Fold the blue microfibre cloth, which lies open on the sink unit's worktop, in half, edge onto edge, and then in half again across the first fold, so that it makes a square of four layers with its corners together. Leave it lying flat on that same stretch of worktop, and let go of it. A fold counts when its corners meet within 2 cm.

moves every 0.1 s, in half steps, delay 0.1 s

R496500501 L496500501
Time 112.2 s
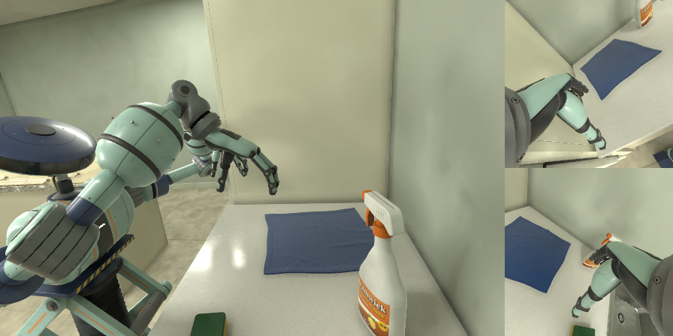C518 R491554388500600499598500480096t515488623i521606624m504606625r487607622e415548342 L469578485499600501402499520096t515512623i521394624m504394625r487393622e432586549

R496496501 L496496501
R496490501e510498510 L496488501e509496492
R496478501e510488510 L498478500e509486492
R496468501e510476510 L496468499e507476493
R496462501e510470510 L496462499e507468493
R496454501e508464511 L496454501e508462490
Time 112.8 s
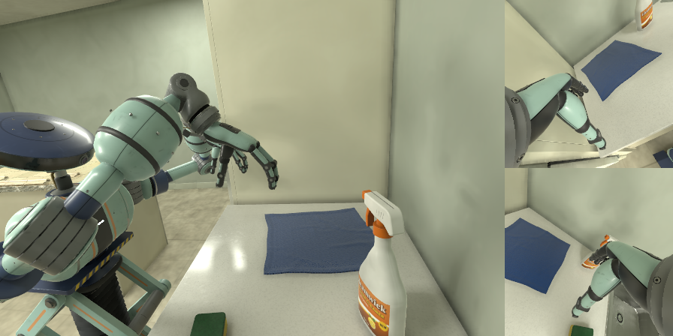C518 R491549388500600499598500480096t515488623i521606624m504606625r487607622e415542343 L469573484499600501402499520096t515512623i521394624m504394625r487393622e432580549

R496448501e509460515 L496446501e512458488
R496448501e509460515 L496448501e512458488
R494452501e508462513 L498450500e508460490
R494460501e510466510 L498458500e507464493
R496460501e510468510 L496460499e509466492
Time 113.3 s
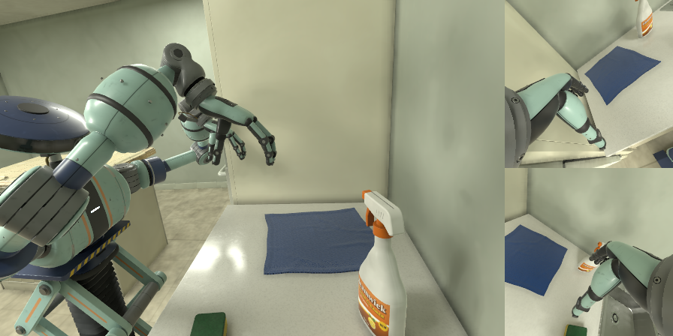C518 R490536388500600499598500480096t515488623i521606624m504606625r487607622e414530343 L470560485499600501402499520096t515512623i521394624m504394625r487393622e433567548

R498458502e510466512 L496458499e508464490
R496458503e510466512 L496456501e509464492
R494458501e510466512 L496456501e508464490
R496458501e510468510 L496458501e508466490
R496456501e510464512 L496456501e508464490
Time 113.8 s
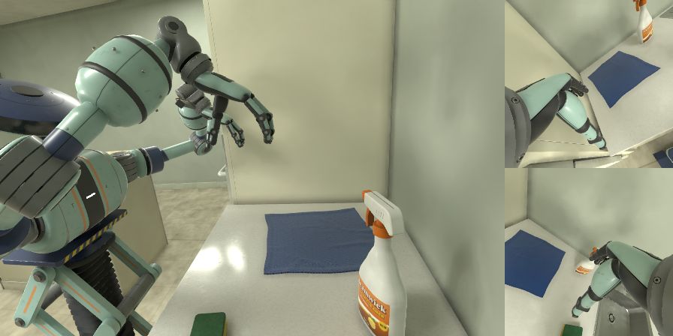C518 R490525388500600499598500480096t515488623i521606624m504606625r487607622e414519343 L469549485499600501402499520096t515512623i521394624m504394625r487393622e433556548

R496458501e510466510 L498456500e507464493
R496458501e510466512 L496456501e509462492
R496458501e510466512 L496458499e508464490
R494458501e510466512 L496458499e508464490
R494460501e510468510 L496460501e509466492
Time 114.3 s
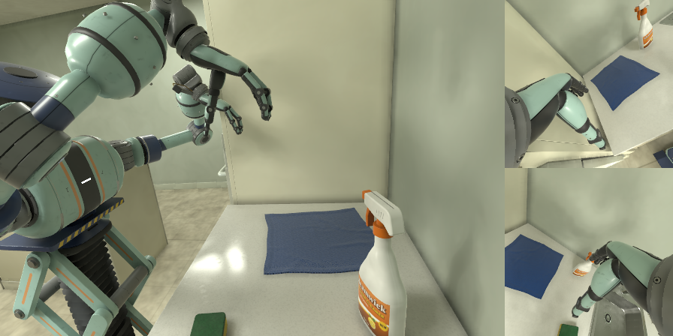C518 R491514388500600499598500480096t515488623i521606624m504606625r487607622e414508343 L469538484499600501402499520096t515512623i521394624m504394625r487393622e433545548

R496460501e512468512 L496458501e509466492
R496458503e512466512 L496456501e508464490
R496454503e511462514 L496452501e508460490
R496456501e510464512 L496456501e508462490
R494458501e510466512 L496458501e508464490
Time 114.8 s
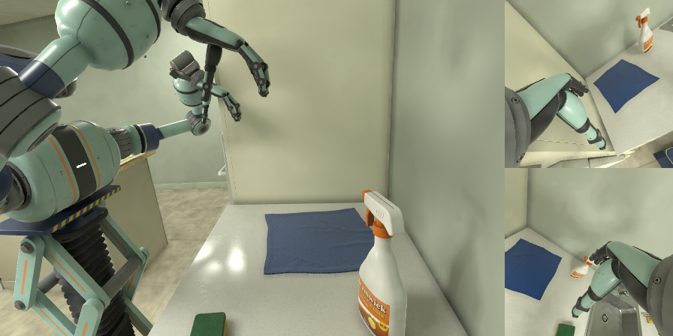C518 R491503388500600499598500480096t515488623i521606624m504606625r487607622e414496343 L469527485499600501402499520096t515512623i521394624m504394625r487393622e433534548

R494458501e510466512 L496458499e508466490
R496462501e512470510 L496462499e509468492
R496472501e513474506 L496470501e505472495
R496484501e512486508 L496480501e505484495
R496492501
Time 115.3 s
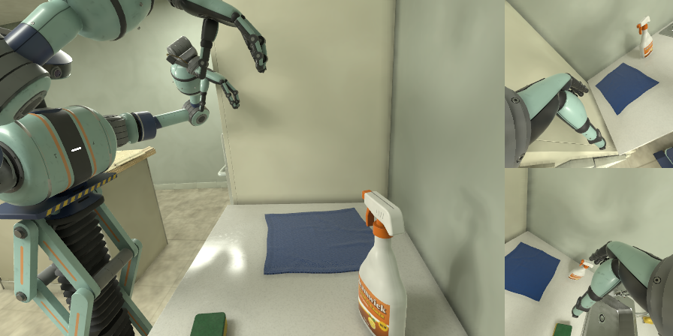C518 R491493388500600499598500480096t515488623i521606624m504606625r487607622e415487342 L469517485499600501402499520096t515512623i521394624m504394625r487393622e432524549

hold
hold
hold
hold
R495526507t500501500i500499500m500499500r500499500 L496512499t500499500i500501500m500501500r500502500e498504502
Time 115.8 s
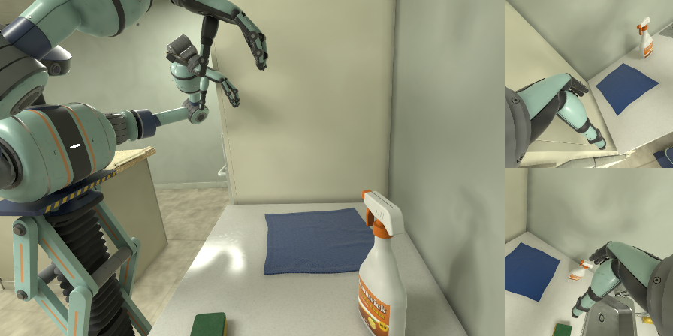C518 R491493388500600499598500480096t515488623i521606624m504606625r487607622e415487342 L470517485499600501402499520096t515512623i521394624m504394625r487393622e432525549

R498556513500498498500t500504501i500496501m500495500r500495500 L495532495t500496501i500504501m500505500r500505500e486504515
R503582516500496498500t500508501i500493501m500492500r500492500 L497548492500498498500t500492501i500507501m500508500r500508500e477504522
R503594518t500510501i500491501m500490500r500490500 L496558490t500490501i500509501m500510500r500509500e481512519
R503604520500496500500t500511500i500490500m500490500r500490500 L496562490498498498500t500489500i500510500m500510500r500510500
R501602520500496498500t500510500i500490500m500489500r500490500 L498560488498498498500t500490500i500510500m500511500r500510500
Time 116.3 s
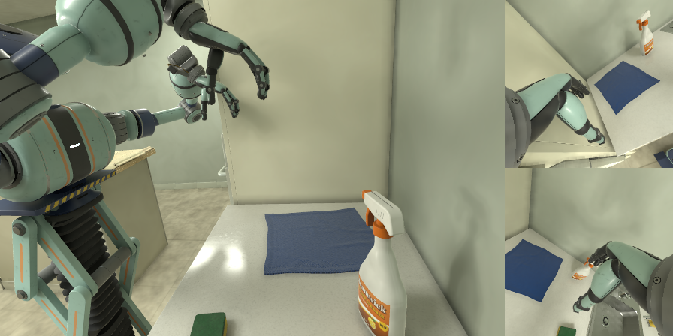C518 R492512391501600499598499482083t515498624i521596626m504596625r488596622e417499337 L469529483500600501402500519083t515502624i521404626m504404625r488403622e425526556

R501606520500496498500t500510500i500490500m500489500r500490500 L496562490500498498500t500490500i500510500m500511500r500511500
R501604520502496498500t500506500i500495500m500495500r500495500 L494562491500498498500t500494500i500505500m500505500r500505500
R499604520502496498500t500505500i500496500m500495500r500495500 L496562489t500495500i500504500m500505500r500505500
R499604518500496498500t500502500i500499500m500499500r500496500 L498562486498498498500t500498500i500501500m500501500r500504500
R501604518500496498500t500511500i500494500m500496500 L497564484498496498500t500489500i500506500m500504500
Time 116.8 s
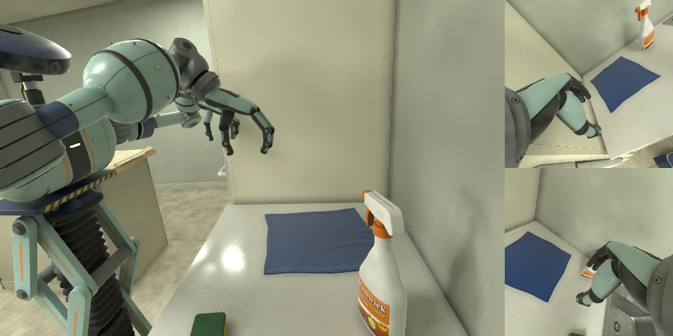C518 R493541397503600499599497485060t515510624i521585626m504584625r488585622e419513333 L469546480501600500401501517060t515490624i521415626m504416625r488415622e421532558

R503606518500496500500t500502500i500498500m500498500 L499564482500496498500t500498500i500502500m500502500
R501606518500496500500t500506500i500496500m500497500 L499566480500498498500t500494500i500504500m500503500
R499604516500496498500t500496500i500501500m500499500e510570512 L500568478499498496500t500504500i500499500m500501500e514526487
R499604516t500497500 L501568480499496496500t500503500e517536481
R499606518502496498500i500501500m500501500 L501568482500496498500i500499500m500499500e518552475
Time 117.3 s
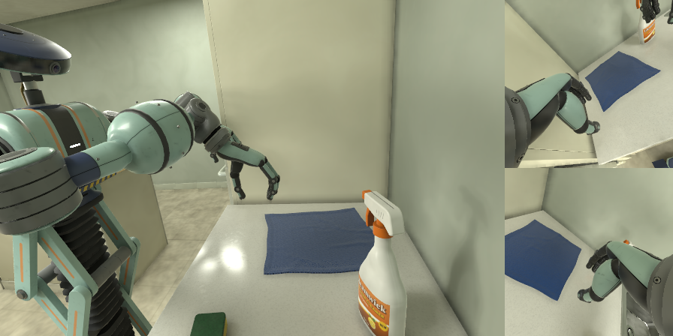C518 R494569401504600498599496489052t515514625i521581626m504581625r488582622e421529334 L470565474503600500401503514052t515486625i521419626m504419625r488418622e422539557

R501602518 L501566480500496498500
R501600516500496498500 L503564479500496498500
R500592514500496498500 L501560482500498498500
R500578512 L500552486500498498500
R498560513500498498500 L500540488500498498500
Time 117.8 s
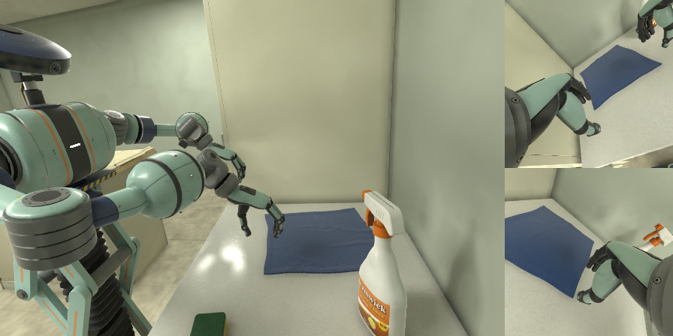C518 R496596405505600499600495492055t515512624i521582626m504582625r488582622e421542337 L471582469505600500401505511055t515488624i521418626m504418625r488418622e423549553

R497544509 L501530492500498498500
R497522505 L497516496
hold
hold
hold
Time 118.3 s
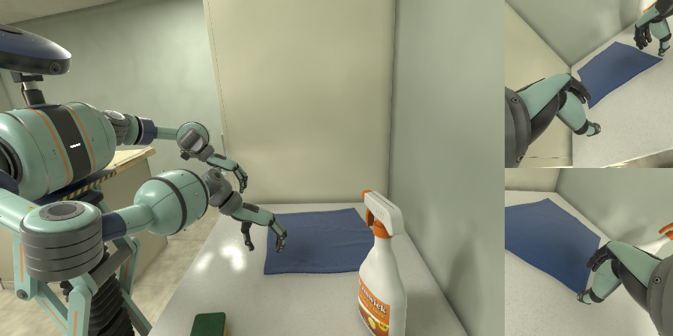C518 R496604407506600499600494493055t515512624i521582626m504582625r488582622e421545339 L472588468505600500401505510055t515488624i521418626m504418625r488418622e424552552

hold
hold
R494496501 L496496501
hold
hold
